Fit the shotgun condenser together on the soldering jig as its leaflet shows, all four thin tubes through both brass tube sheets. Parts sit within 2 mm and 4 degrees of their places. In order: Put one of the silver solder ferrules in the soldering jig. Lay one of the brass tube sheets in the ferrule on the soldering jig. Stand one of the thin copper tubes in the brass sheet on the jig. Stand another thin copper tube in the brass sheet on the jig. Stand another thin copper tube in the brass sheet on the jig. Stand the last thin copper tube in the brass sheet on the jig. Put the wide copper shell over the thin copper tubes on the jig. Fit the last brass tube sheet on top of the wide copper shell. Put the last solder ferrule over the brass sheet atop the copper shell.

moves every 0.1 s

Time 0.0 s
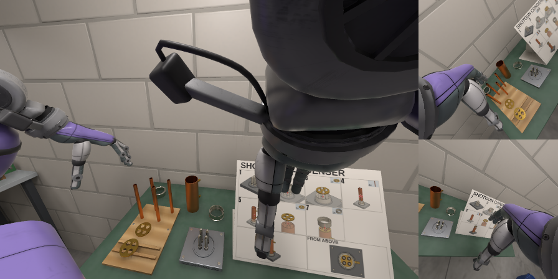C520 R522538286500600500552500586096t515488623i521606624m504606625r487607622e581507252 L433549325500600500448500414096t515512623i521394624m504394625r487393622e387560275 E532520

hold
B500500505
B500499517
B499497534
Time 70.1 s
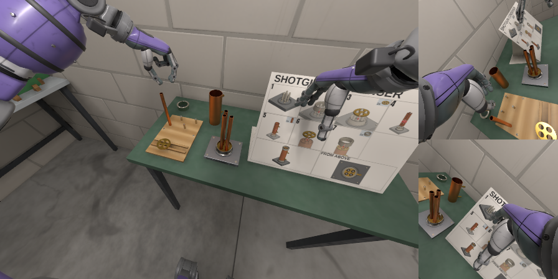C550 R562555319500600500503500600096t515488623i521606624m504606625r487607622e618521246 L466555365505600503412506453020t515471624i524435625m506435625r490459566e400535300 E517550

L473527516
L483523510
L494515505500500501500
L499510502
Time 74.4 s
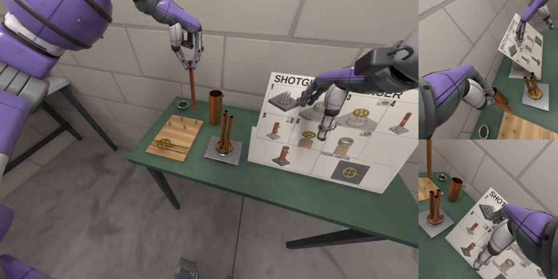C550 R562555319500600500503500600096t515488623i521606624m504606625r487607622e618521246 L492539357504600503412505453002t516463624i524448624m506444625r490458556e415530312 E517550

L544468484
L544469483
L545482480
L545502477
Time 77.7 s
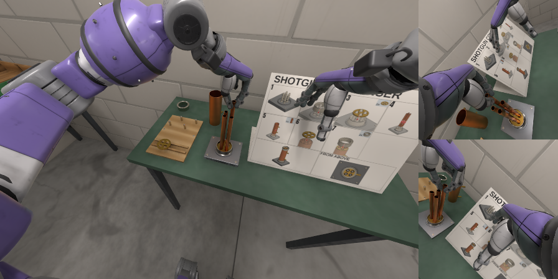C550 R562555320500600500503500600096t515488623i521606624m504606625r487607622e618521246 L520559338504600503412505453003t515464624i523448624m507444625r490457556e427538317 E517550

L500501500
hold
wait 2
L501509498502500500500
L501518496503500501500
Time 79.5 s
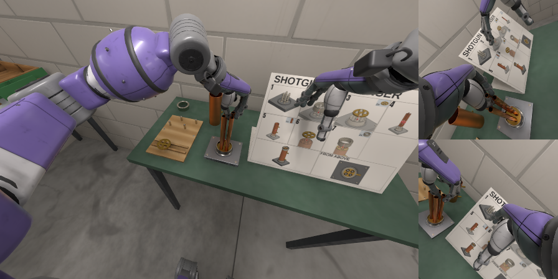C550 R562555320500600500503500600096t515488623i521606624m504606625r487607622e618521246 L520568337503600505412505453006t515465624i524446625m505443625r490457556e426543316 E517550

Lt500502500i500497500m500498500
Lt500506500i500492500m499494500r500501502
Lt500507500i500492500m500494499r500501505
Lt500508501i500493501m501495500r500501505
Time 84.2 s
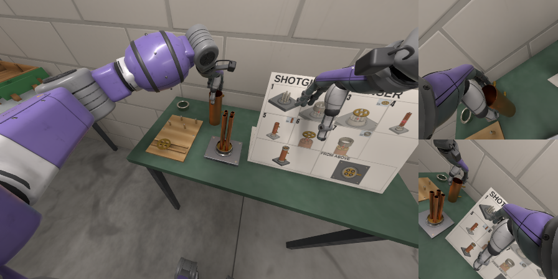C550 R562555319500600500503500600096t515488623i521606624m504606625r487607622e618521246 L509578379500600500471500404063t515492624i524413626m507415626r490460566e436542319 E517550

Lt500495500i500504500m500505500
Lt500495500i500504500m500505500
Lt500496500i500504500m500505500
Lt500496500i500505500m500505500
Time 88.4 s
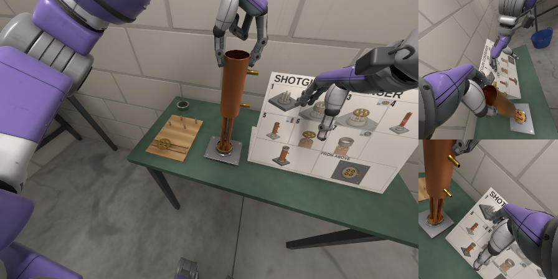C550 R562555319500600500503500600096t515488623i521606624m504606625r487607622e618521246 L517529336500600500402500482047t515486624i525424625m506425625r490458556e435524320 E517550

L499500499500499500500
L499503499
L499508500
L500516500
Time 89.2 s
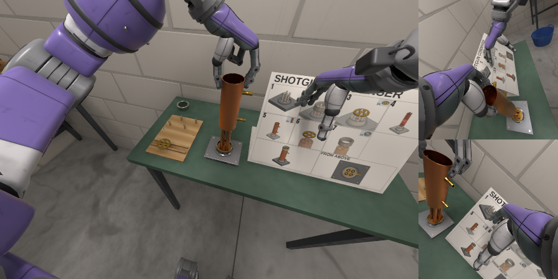C550 R562555319500600500503500600096t515488623i521606624m504606625r487607622e618521246 L517544336500600500402500481047t515486624i525424625m506425625r490458556e431533319 E517550

L500545500
L500541500e490520494
L499534500e490514494
L500525499
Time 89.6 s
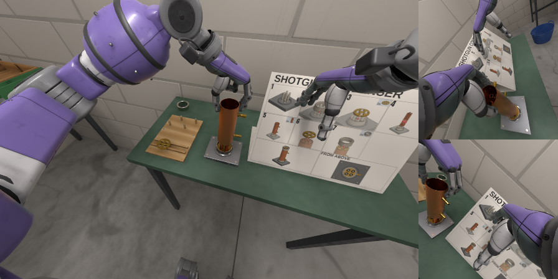C550 R562555319500600500503500600096t515488623i521606624m504606625r487607622e618521246 L517561336500600500402500482047t515486624i525424625m506425625r490458556e427541316 E517550

L500517499
L500509499
L500505499
hold
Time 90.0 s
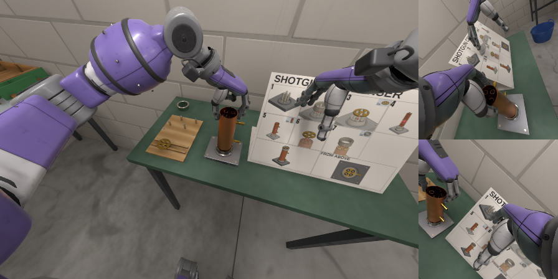C550 R562555319500600500503500600096t515488623i521606624m504606625r487607622e618521246 L517567336500600500402500482047t515486624i525424625m506425625r490458556e426544315 E517550

hold
hold
hold
hold
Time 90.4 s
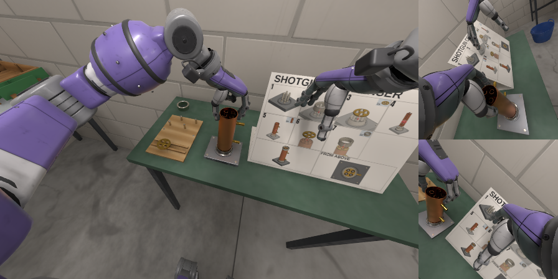C550 R562555319500600500503500600096t515488623i521606624m504606625r487607622e618521246 L517567335500600500402500482047t515486624i525424625m506425625r490458556e426544315 E517550

hold
hold
L501499500
L501501501
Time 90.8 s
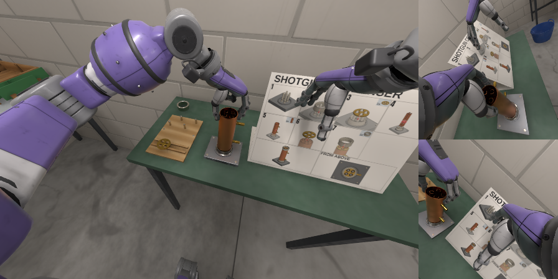C550 R562555319500600500503500600096t515488623i521606624m504606625r487607622e618521246 L517567335500600500402500482047t515486624i525424625m506425625r490458556e426544315 E517550

L501502501500499500500
L500503500
L500504499
L500505500
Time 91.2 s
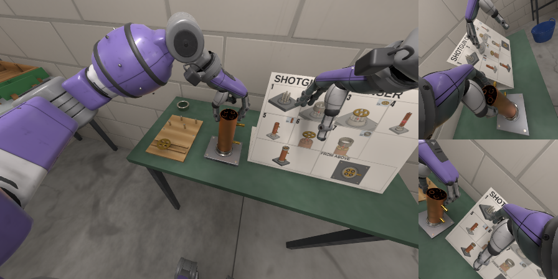C550 R562555319500600500503500600096t515488623i521606624m504606625r487607622e618521246 L517569336500600500402500481047t515486624i525424625m506425625r490458556e426545315 E517550

L500505500
L500503500
hold
hold
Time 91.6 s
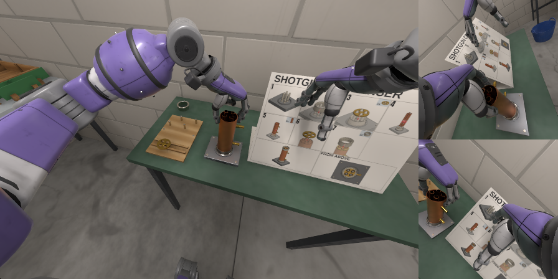C550 R562555319500600500503500600096t515488623i521606624m504606625r487607622e618521246 L517570336500600500402500481047t515486624i525424625m506425625r490458556e425546315 E517550

hold
hold
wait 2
L500501500t501487498i498507499m500506498r500499500
Lt501500500i500501500m500501500r500500501
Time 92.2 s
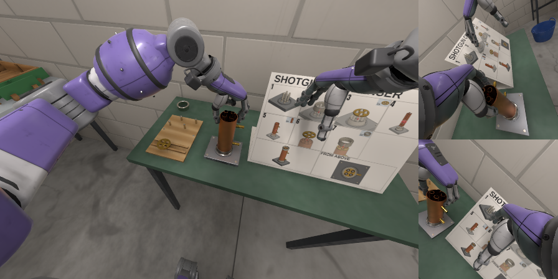C550 R562555319500600500503500600096t515488623i521606624m504606625r487607622e618521246 L517570336500600500402500481048t515487624i524424625m506425625r490457556e425546315 E517550

L500500500t500501500i500499500m500499500r500501500
Lt500501500i501498500m500498500r500501500
Lt500501500i500497500m500497500
Lt500502500i500497500m500497500
Lt500507500i500491500m500491500r500501503
Lt500510500i499488500m500487500r500501505
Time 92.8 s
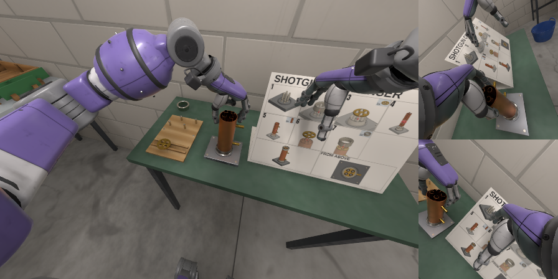C550 R562555319500600500503500600096t515488623i521606624m504606625r487607622e618521246 L517570336500600500402500481057t515491624i525419626m506419625r490459557e425546315 E517550

Lt500507500r500502506
Lr500501506
Lr500500505
hold
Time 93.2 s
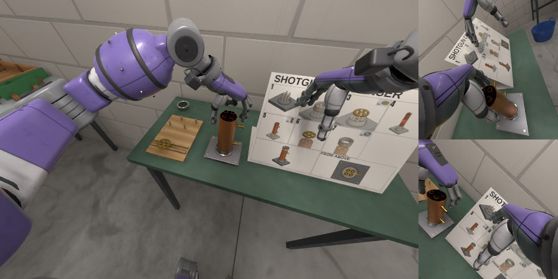C550 R562555319500600500503500600096t515488623i521606624m504606625r487607622e618521246 L517570336500600500402500481074t515498624i524409626m506409625r490460564e425546315 E517550

hold
Lr500500501
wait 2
L500494500
L500483500
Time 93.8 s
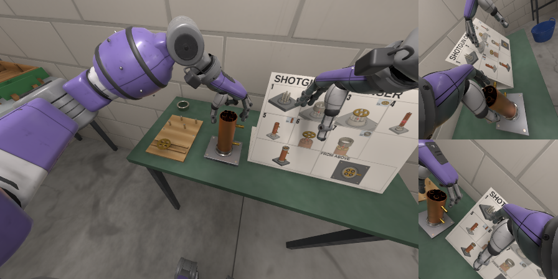C550 R562555319500600500503500600096t515488623i521606624m504606625r487607622e618521246 L517569336500600500402500481074t515498624i524409626m506409625r490460566e426545315 E517550

L497476507500499500500
L492478519500496500500
L484485530500492500500
L474493536500488500500
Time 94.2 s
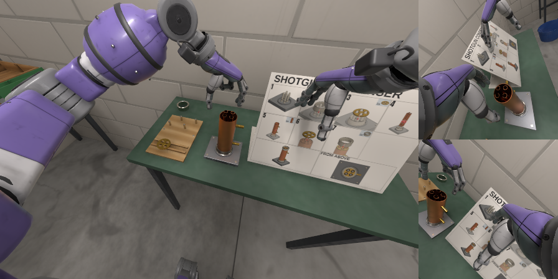C550 R562555319500600500503500600096t515488623i521606624m504606625r487607622e618521246 L513561344500600500404500473074t515498624i524409626m506409625r490460566e426541316 E517550

L463498531500487500500
L454500519500486500500
L447500509500487500500e459494478
L445499504501487500500
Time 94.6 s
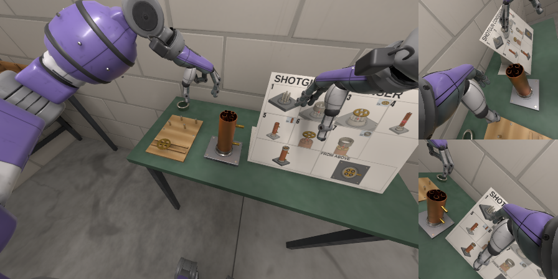C550 R562555319500600500503500600096t515488623i521606624m504606625r487607622e618521246 L493561352500600500411500455074t515498624i524409626m506409625r490460566e414540310 E517550

L443500504500487500500
L446501504500487500500
L448507502500487501500
L453517497500486501500
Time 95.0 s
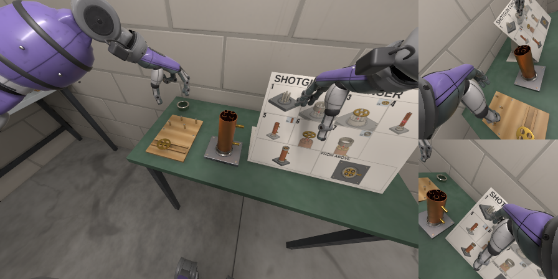C550 R562555319500600500503500600096t515488623i521606624m504606625r487607622e618521246 L471562353500600501421500439074t515498624i524409626m506409625r490460566e398537297 E517550

L461530492499486501500
L475540487499486500500
L484548484500486500500
L488550483500487500500
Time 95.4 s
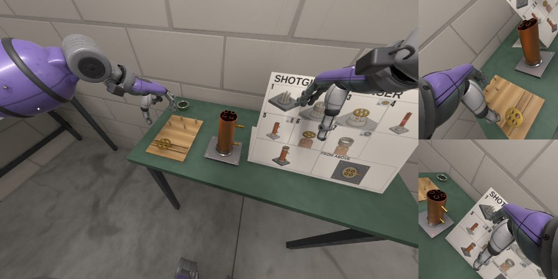C550 R562555319500600500503500600096t515488623i521606624m504606625r487607622e618521246 L461579347500600500435500424074t515498624i524409626m506408625r490460566e387535284 E517550

L488550483500488500500
L489546485500489500500
L492538488500491500500
L496526493500495500500
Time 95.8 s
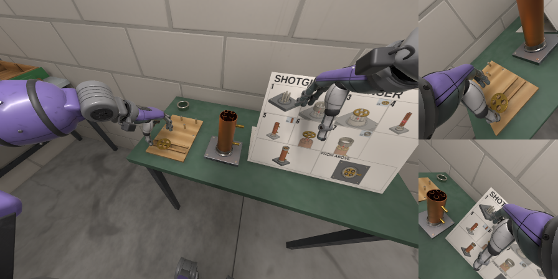C550 R562555319500600500503500600096t515488623i521606624m504606625r487607622e618521246 L457597342500600500446500416074t515498624i524409626m506409625r490460566e384535278 E517550

L499516497
L500509499500499500500
L500504500
hold
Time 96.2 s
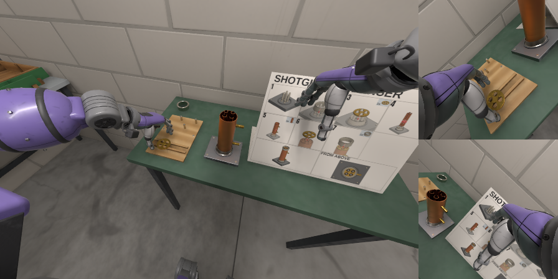C550 R562555319500600500503500600096t515488623i521606624m504606625r487607622e618521246 L457600341500600500447500415074t515498624i524409626m506408625r490460566e384536278 E517550

hold
hold
hold
L501500500
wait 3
L500507500t500498500
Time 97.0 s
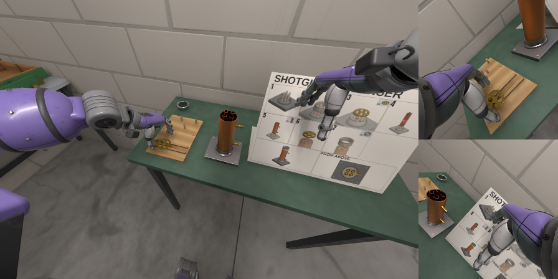C550 R562555319500600500503500600096t515488623i521606624m504606625r487607622e618521246 L457600341500600500447500415074t515498624i524409626m506408625r490460566e384536278 E517550

L501514500t500493500i500503500m500503500r500500499
L501518499t500498500i500501500m500502500r500499500
L501516500t500496500i500502500m500503500r500499500
L500510500t501487500i500507500m500507500r500500498
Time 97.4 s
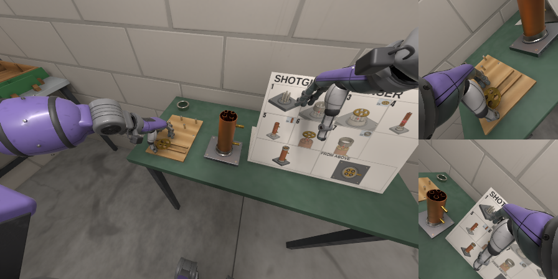C550 R562555319500600500503500600096t515488623i521606624m504606625r487607622e618521246 L458606341500600500447500415068t515494624i524411626m506411625r490459566e385538279 E517550

Lt500498500i500501500m500501500r500501500
Lt500502500i500501500m500501500
Lt499507500i500498500
Lt500499500i500502500m500503500
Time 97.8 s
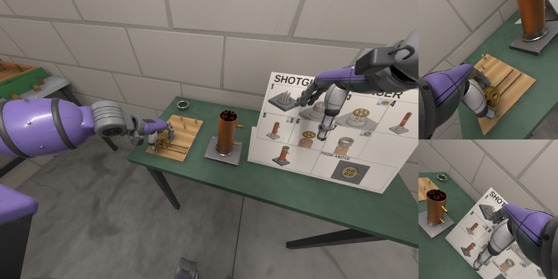C550 R562555319500600500503500600096t515488623i521606624m504606625r487607622e618521246 L458607341500600500447500415063t515492625i524413626m506413625r490460566e385539279 E517550

Li500504500m500505500
hold
Lt500496500i500504500m500505500
Lt500496500i500505500m500505500
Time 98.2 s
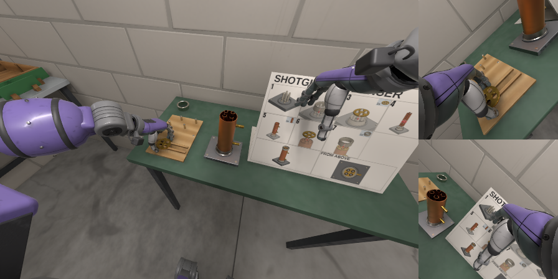C550 R562555319500600500503500600096t515488623i521606624m504606625r487607622e618521246 L458607341500600500447500415057t515489625i524417626m506418625r490460566e385538279 E517550

hold
Lt500499500i500501500m500501500
Lt500494500i500502500m500503500r500499498
Lt500493499i500503499r500500497
Lt500492499m500504499
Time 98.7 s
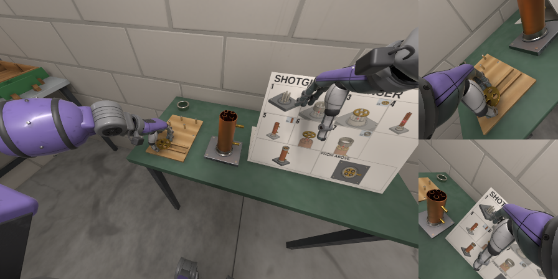C550 R562555319500600500503500600096t515488623i521606624m504606625r487607622e618521246 L458607341500600500447500415050t515486625i524421625m506421625r490460564e385538279 E517550

L500501500t500492499i500504500m500505499r500500497
Lr500500497
hold
Lt500494500i500503500m500503500r500499497
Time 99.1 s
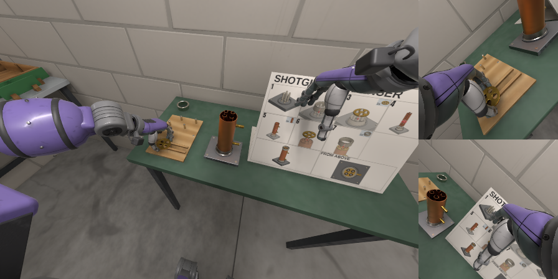C550 R562555319500600500503500600096t515488623i521606624m504606625r487607622e618521246 L458607341500600500447500415049t515485624i524422626m506422625r490460561e385538279 E517550

Lt500495500i500502500
Lt500497500m500502500r500499499
Li499501500r500500501
L500499500t500498500r500500503
L500491500m500501500r500500503
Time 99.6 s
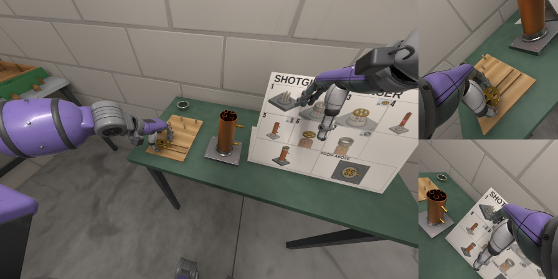C550 R562555319500600500503500600096t515488623i521606624m504606625r487607622e618521246 L458607341500600500447500415050t515486625i523421626m506422625r490459560e385538279 E517550

L501481500t500498500i500501500r500500503
L503470499t501496499m500502499
L504463499500501500500t501495499i500502499m500503499
L506457500t501494499r500500499
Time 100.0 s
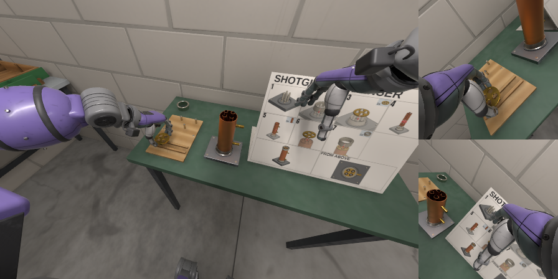C550 R562555319500600500503500600096t515488623i521606624m504606625r487607622e618521246 L458596341500600500447500415049t516486624i524421626m506422625r490459563e384535278 E517550

L506455501t500494500i500503500m500503500r500500498
L507454501500501500500i500503500m500504500r500500497
L507455501m500504499r500499498
L507455500m500503499e504495509
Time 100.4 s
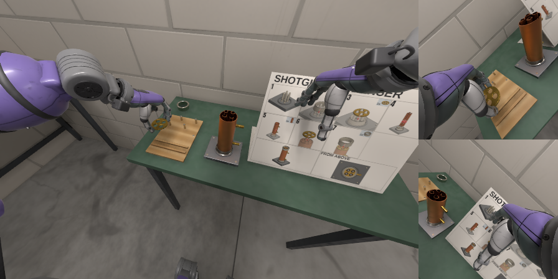C550 R562555319500600500503500600096t515488623i521606624m504606625r487607622e618521246 L461578341500600501446501416049t516486625i524422625m506422626r490459560e385533279 E517550

L507455499t499496500i500501500
L509456499500501500500m500501500r500500501
L514459498t500497500r500501502
L524467498500501500500
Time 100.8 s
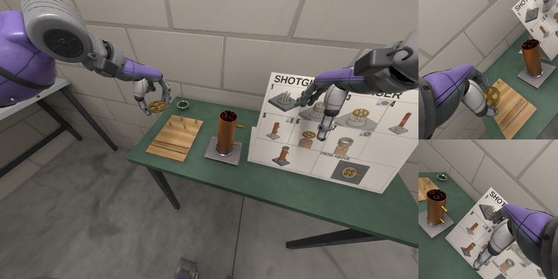C550 R562555319500600500503500600096t515488623i521606624m504606625r487607622e618521247 L465560341500600501445501416049t515486625i524422625m506422625r490458561e388533285 E517550

L534475497500501500500
L541486496r500500501e531506538
L544495495e534504536
L545500495500501500500
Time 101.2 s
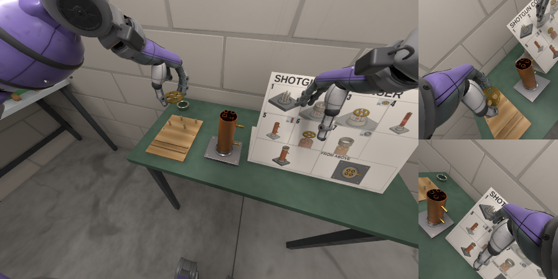C550 R562555319500600500503500600096t515488623i521606624m504606625r487607622e618521246 L481553339500600500444500417050t515486625i524422625m506422625r490459562e400535300 E517550

L545500496
L545500496
L546499495
L545502495501501500500
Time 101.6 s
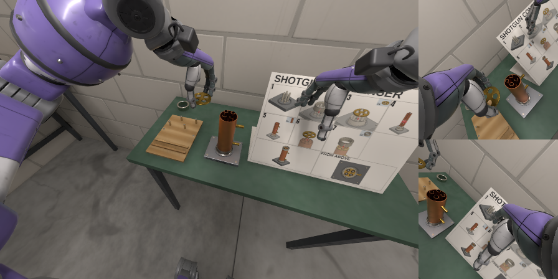C550 R562555319500600500503500600096t515488623i521606624m504606625r487607622e618521246 L500553337500600500444500417050t515486625i524422625m506422625r490459562e417537313 E517550

L542506495
L536514495
L527521496500501500500
L516521498e509508502
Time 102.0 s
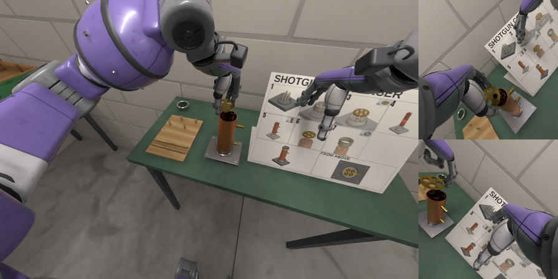C550 R562555319500600500503500600096t515488623i521606624m504606625r487607622e618521246 L514558335500600501443501418050t515486625i524422625m506422625r490459562e430539318 E517550

L508516499
L502510500
L501507500
L500503500
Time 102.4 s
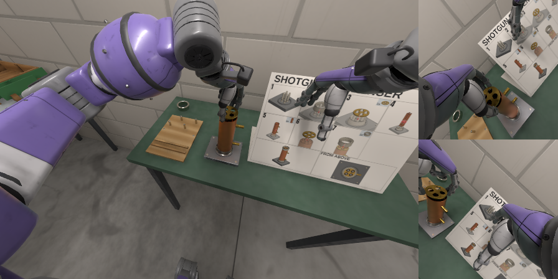C550 R562555319500600500503500600096t515488623i521606624m504606625r487607622e618521246 L516563335500600501442501418050t515486625i524422625m506422625r490459562e431541318 E517550

hold
hold
hold
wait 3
L500500501499500500500
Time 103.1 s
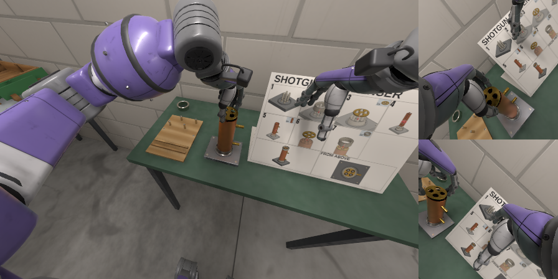C550 R562555319500600500503500600096t515488623i521606624m504606625r487607622e618521246 L516563335500600501442501418050t515486625i524422625m506422625r490459562e431542318 E517550

L501501501498500501500
L501501501498500502500
L501501501
L501501501499500501500
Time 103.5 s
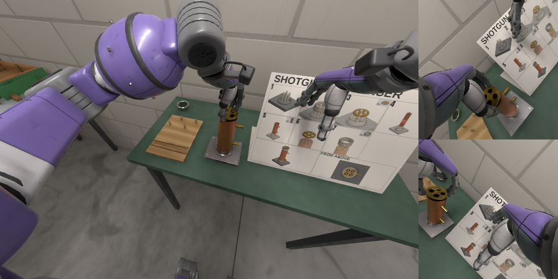C550 R562555319500600500503500600096t515488623i521606624m504606625r487607622e618521246 L517564336498600499442498418050t515486625i524422625m506422625r490459562e432541318 E517550

L501502501
L500503501
L500505501
L500504500
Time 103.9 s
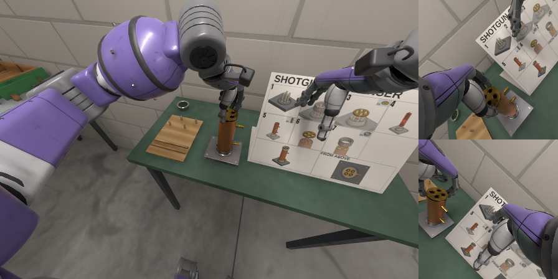C550 R562555319500600500503500600096t515488623i521606624m504606625r487607622e618521246 L517565336498600498442497418050t515486625i524422625m506422625r490459562e432542318 E517550

L500503500
hold
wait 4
Lt500498500i500501500m500501500
Lt499500500i500501500m500501500
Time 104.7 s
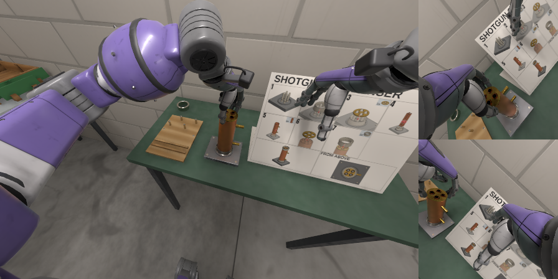C550 R562555319500600500503500600096t515488623i521606624m504606625r487607622e618521246 L517566336498600498442497418050t515486625i524422625m506422625r490459562e432542318 E517550

Lt500501500i500499500m500499500
Lt500502500i500498500m500498500
Lt500502500i500497500m500497500
Lt500503500i500496500m500497500
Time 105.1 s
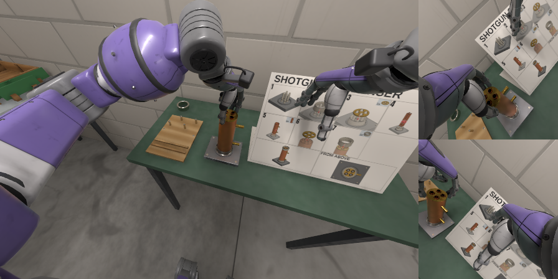C550 R562555319500600500503500600096t515488623i521606624m504606625r487607622e618521246 L517566336498600498442497418053t515488625i524420626m506420626r490459562e432542318 E517550

Lt500504500i500495500m500494500r500500501
Lr500501503
Lm500497500
hold
